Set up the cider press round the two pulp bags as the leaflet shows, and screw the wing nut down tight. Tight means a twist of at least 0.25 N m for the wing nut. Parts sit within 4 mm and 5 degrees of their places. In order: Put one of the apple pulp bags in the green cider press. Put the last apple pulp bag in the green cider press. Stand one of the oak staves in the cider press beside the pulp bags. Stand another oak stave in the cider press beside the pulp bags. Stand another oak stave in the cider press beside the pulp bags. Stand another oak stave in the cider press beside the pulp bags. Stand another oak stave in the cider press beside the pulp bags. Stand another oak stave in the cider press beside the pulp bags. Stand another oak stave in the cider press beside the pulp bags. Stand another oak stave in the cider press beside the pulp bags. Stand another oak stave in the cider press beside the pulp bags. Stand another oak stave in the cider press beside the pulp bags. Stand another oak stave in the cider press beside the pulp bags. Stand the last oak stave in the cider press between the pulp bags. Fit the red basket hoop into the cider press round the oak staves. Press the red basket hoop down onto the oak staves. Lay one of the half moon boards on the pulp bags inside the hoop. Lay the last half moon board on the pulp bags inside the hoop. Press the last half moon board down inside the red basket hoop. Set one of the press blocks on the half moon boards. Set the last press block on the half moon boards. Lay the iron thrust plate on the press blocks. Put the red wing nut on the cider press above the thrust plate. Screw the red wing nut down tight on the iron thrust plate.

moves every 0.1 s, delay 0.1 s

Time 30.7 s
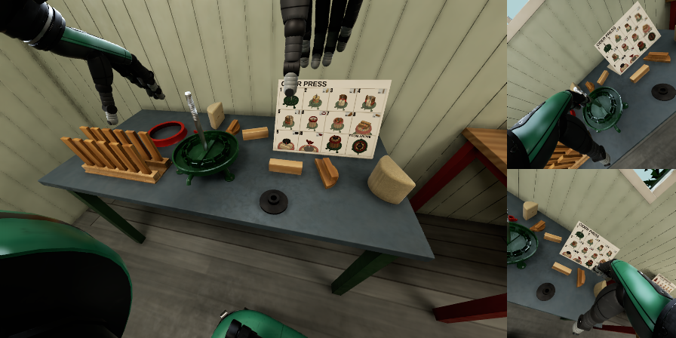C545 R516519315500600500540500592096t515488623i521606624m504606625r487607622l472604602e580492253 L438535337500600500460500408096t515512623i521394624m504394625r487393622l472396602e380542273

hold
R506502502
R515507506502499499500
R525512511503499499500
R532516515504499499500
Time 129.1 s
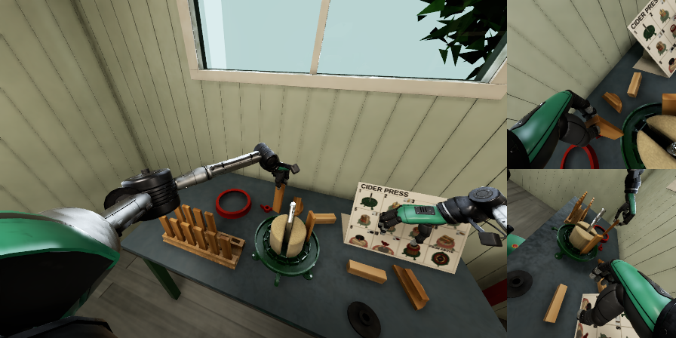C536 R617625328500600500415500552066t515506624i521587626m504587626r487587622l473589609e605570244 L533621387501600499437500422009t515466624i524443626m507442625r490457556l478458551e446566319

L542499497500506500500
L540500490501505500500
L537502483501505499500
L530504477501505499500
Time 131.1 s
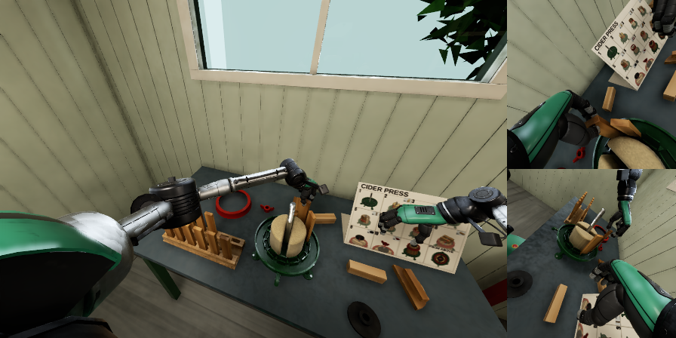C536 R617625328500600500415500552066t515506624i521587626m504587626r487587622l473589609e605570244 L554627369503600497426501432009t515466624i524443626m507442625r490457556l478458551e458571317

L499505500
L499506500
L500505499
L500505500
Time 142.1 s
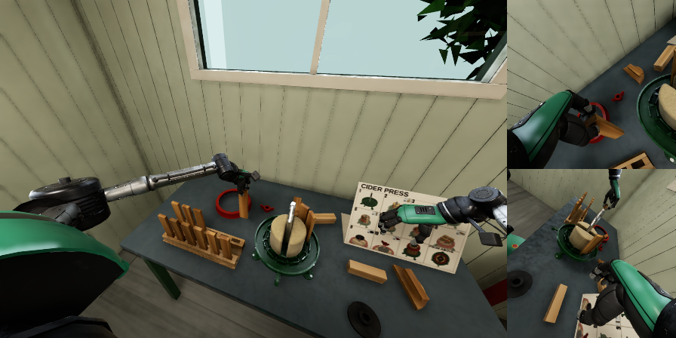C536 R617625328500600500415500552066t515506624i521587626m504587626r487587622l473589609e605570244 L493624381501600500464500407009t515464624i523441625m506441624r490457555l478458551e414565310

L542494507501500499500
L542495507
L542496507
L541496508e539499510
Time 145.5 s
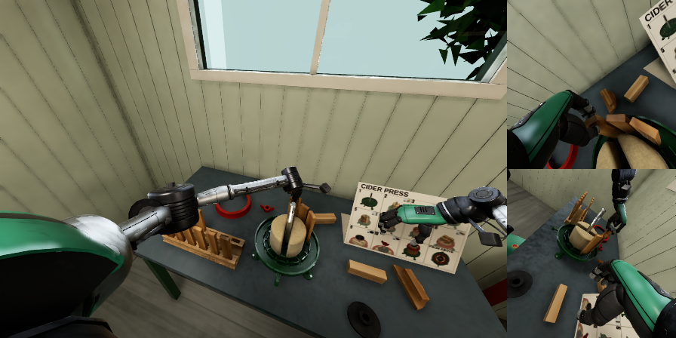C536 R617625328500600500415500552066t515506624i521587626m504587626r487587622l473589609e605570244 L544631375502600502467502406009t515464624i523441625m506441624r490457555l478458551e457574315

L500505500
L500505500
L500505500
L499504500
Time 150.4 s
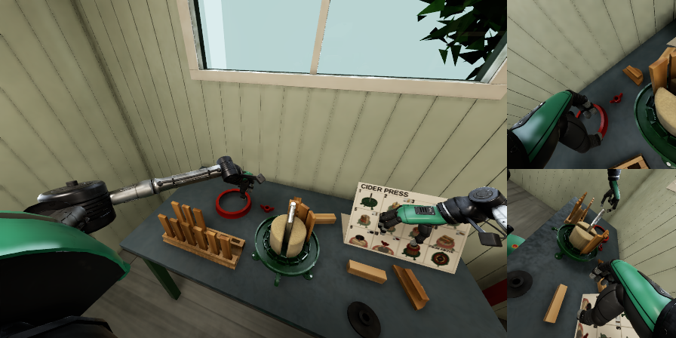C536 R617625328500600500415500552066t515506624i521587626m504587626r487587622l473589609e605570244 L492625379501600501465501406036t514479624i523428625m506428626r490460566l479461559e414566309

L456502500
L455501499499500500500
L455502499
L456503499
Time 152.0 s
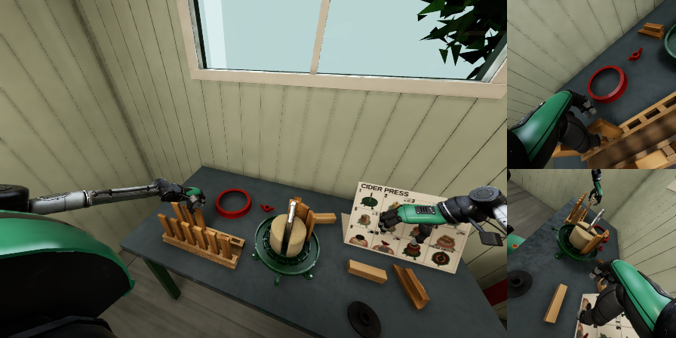C536 R617624328500600500415500552066t515506624i521587626m504587626r487587622l473589609e605570244 L439648379500600499464499407036t514479624i523428625m506428626r490460566l479461559e393555294

L500508500
hold
L500500500
hold
Li501501500m500501500
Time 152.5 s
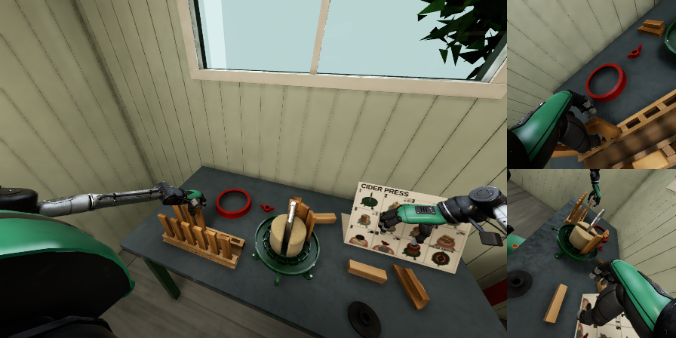C536 R617624328500600500415500552066t515506624i521587626m504587626r487587622l473589609e605570244 L439651379500600500464500407036t514479624i523428625m506428626r490460566l479461559e394557295

Lt501495500i501505500m500506500
Li500505500
Li500506500m500506500
Lt500496500i500506500m500506500
Li500505500m500506500
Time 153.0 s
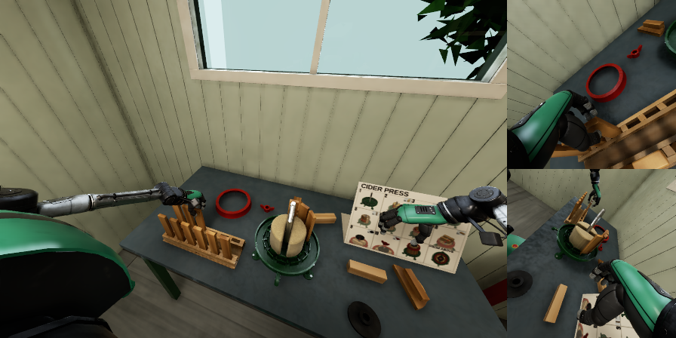C536 R617624328500600500415500552066t515506624i521587626m504587626r487587622l473589609e605570244 L439651379500600500464500407026t515474624i524433626m506434626r490460566l479461559e394557295

Lt500496500i500506500m500506499
Lt500496500i500506500m500506499
Lt500496500i500506500m500505500
Lt500496500i500506500m500504500
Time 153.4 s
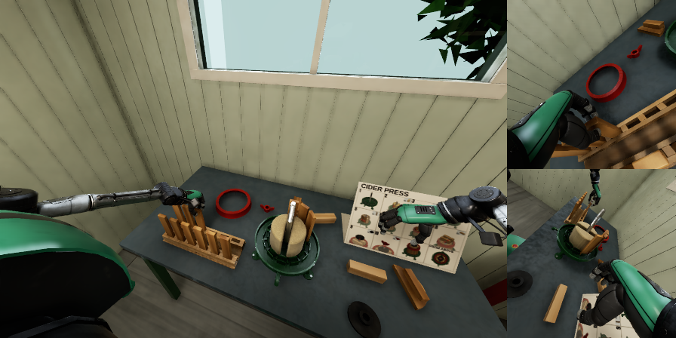C536 R617624328500600500415500552066t515506624i521587626m504587626r487587622l473589609e605570244 L439651379500600500464500407014t515470624i524440626m506442625r490460566l479461559e394557295

Lt500501500i500506500m500499500
Lt500494498i499503498m500502498
Lt501485495i498506497m500506497r500500497l500500498
Lt502477492i497508496m500510496
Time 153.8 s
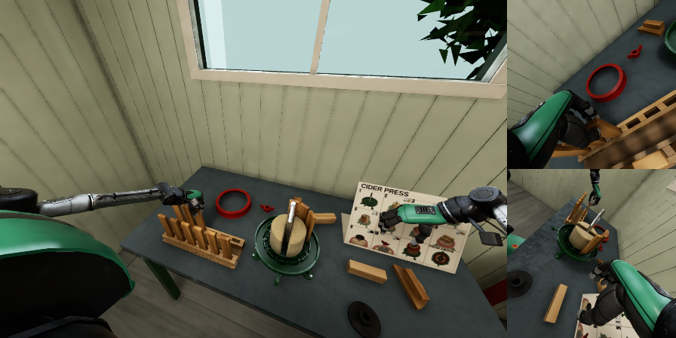C536 R617624328500600500415500552066t515506624i521587626m504587626r487587622l473589609e605570244 L439650379500600500464500407012t515471625i524445626m506443625r490460566l479461559e394557295

Li498510496r500500497l501500497
Lr500500497
L500495500m499510495r500500497l501499498
L500487499r500500497l500500498
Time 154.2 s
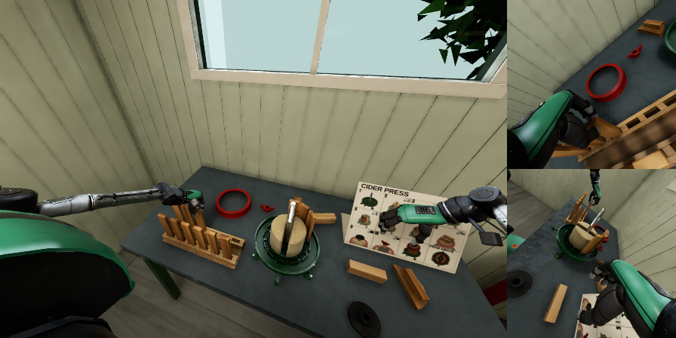C536 R617624328500600500415500552066t515506624i521587626m504587626r487587622l473589609e605570244 L439651379500600500464500407009t515468624i524444625m507444625r490460562l479461556e394557295

L500478499r500500497l500500498
L500471499
L500467500r500499498l500499498
L500467500
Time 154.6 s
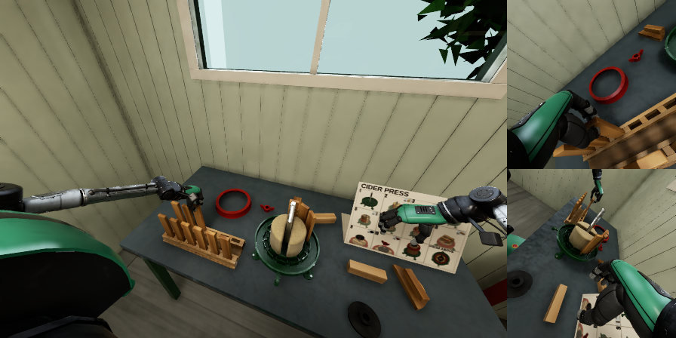C536 R617624328500600500415500552066t515506624i521587626m504587626r487587622l473589609e605570244 L439642379500600500464500407009t515468624i524444625m507444625r490460559l479461554e392552293

L504470500
L511474500500498499500t503479493r499499498l500499499
L522481502500496499500
L532489504500494500500
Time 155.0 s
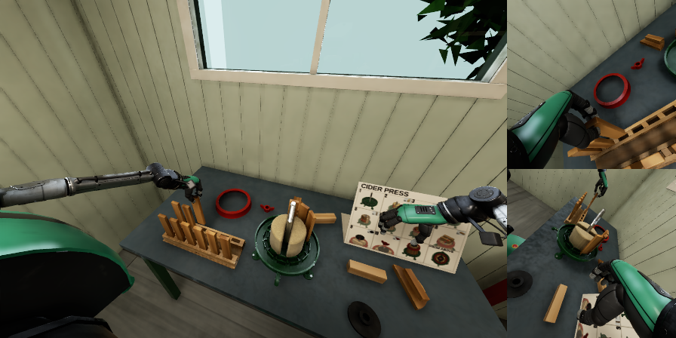C536 R618624328500600500415500552066t515506624i521587626m504587626r487587622l473589609e605570244 L442629379500600500465500406009t515468624i524444625m507444625r490459557l479459552e389547292

L540495504499493500500r500498499l500499499e514514516
L544496504500493500500
L546497504501493500500
L545499503500493500500
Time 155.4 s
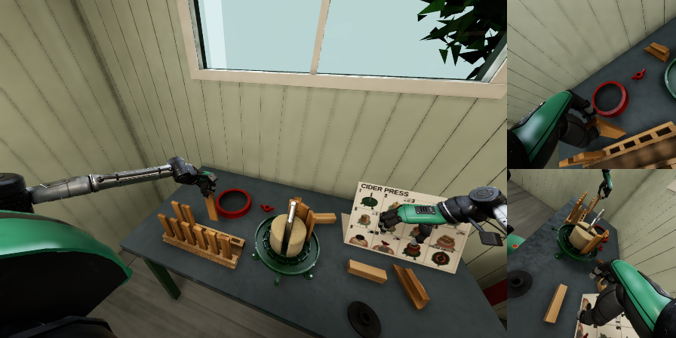C536 R617624328500600500415500552066t515506624i521587626m504587626r487587622l473589609e605570244 L458626380501600500475500403009t516468624i524444625m507444625r490457556l478458551e395552297

L543498503500493500500
L543497504501493500500
L544497505501493500500
L544498504500492500500
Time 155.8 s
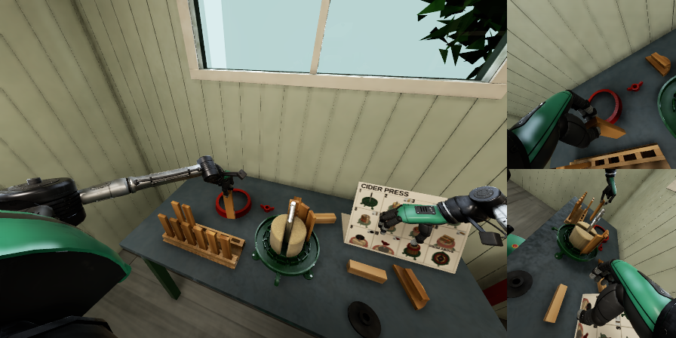C536 R617624328500600500415500552066t515506624i521587626m504587626r487587622l473589609e605570244 L477625382501600500485500401009t516468624i524444625m507444625r490457556l478458551e406562305

L544497503500492500500
L544497503501493500500
L544496503501493499500e540508514
L544497503500493500500
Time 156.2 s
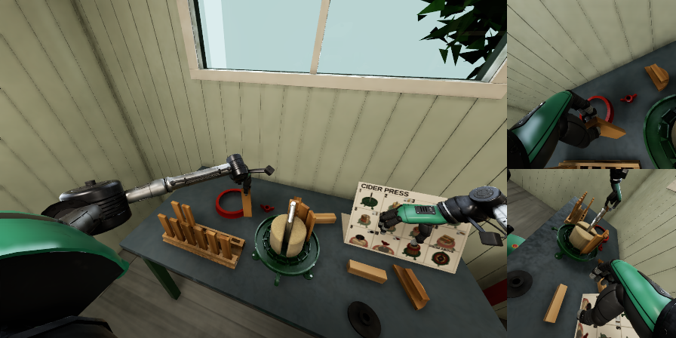C536 R617624328500600500415500552066t515506624i521587626m504587626r487587622l473589609e605570244 L496624383501600500497501400009t516468624i524444625m507444625r490457556l478458551e423569312

L544496503501493500500
L544497502501493500500
L542496502501493500500
L541496501501493500500
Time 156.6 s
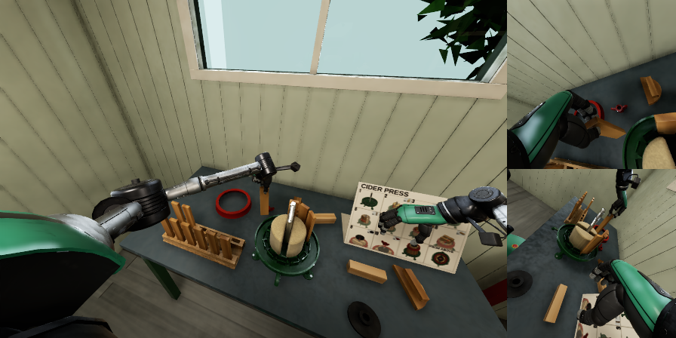C536 R617625328500600500415500552066t515506624i521587626m504587626r487587622l473589609e605570244 L516623384501600501508501400009t516468624i524444625m507444625r490457556l478458551e442571316

L534498498500494500500
L524501493500496500500e525497499
L514503490
L506505487501499499500
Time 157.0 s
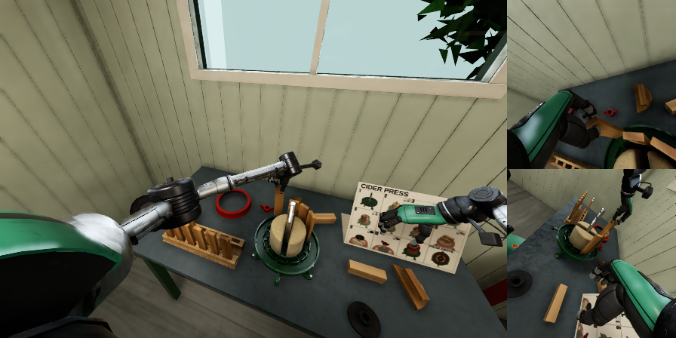C536 R617625328500600500415500552066t515506624i521587626m504587626r487587622l473589609e605570244 L530623383501600501516501401009t516468624i524444625m507444625r490457556l478458551e458571317

L502507487
L501505490
L501502494
L501501498
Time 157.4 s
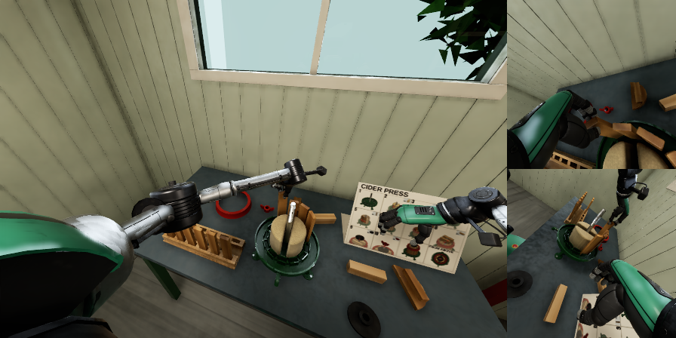C536 R617625328500600500415500552066t515506624i521587626m504587626r487587622l473589609e605570244 L533625378502600502517502402009t516468624i524444625m507444625r490457556l478458551e459573316

hold
hold
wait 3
L499499499
hold
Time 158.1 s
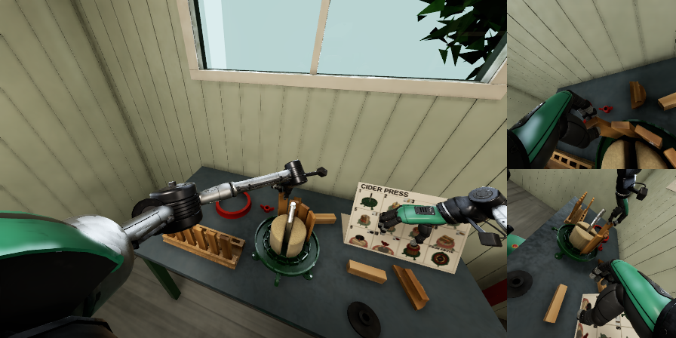C536 R617625328500600500415500552066t515506624i521587626m504587626r487587622l473589609e605570244 L533626378502600502517501402009t516468624i524444625m507444625r490457556l478458551e458573315

hold
hold
L500501499500500501500
L500503499499499502500
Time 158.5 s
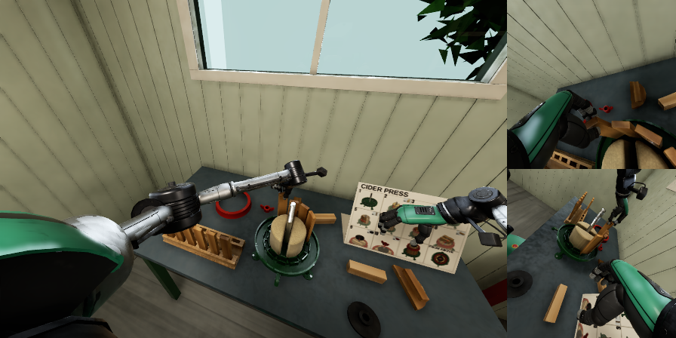C536 R617625328500600500415500552066t515506624i521587626m504587626r487587622l473589609e605570244 L533626377501600502517501402009t516468624i524444625m507444625r490457556l478458551e458573315

L501504498499499503500
L501504498499499503500
L501504499500499502500
L500505499
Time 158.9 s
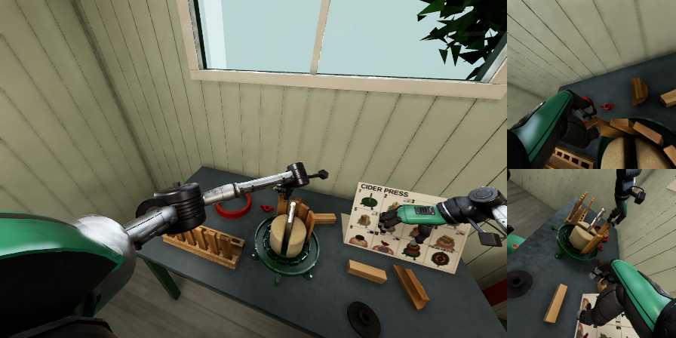C536 R617625328500600500415500552066t515506624i521587626m504587626r487587622l473589609e605570244 L533628377498600501519501402009t516468624i524444625m507444625r490457556l478458551e461573315

L500506499t503479493m499511494
L500505500
L500504500
L500505499
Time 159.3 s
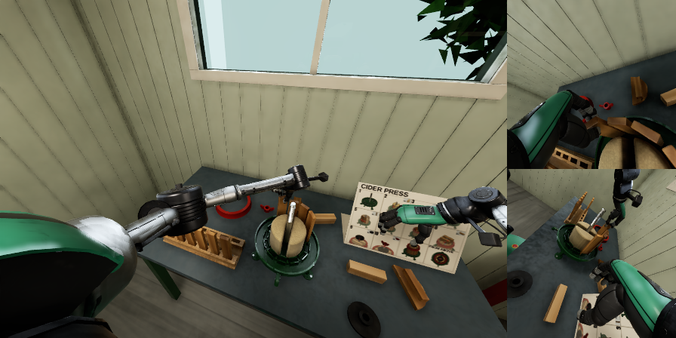C536 R617625328500600500415500552066t515506624i521587626m504587626r487587622l473589609e605570244 L533630377498600501519501402009t516468624i524444625m507444625r490457556l478458551e462574314

L500505499
L500505499
L500505500
L500505500
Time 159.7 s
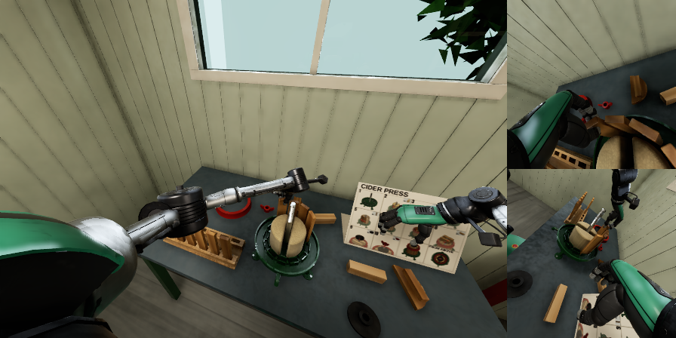C536 R617625328500600500415500552066t515506624i521587626m504587626r487587622l473589609e605570244 L533633377498600501519501402009t516468624i524444625m507444625r490457556l478458551e462575314

L500499500
L499499499
hold
hold
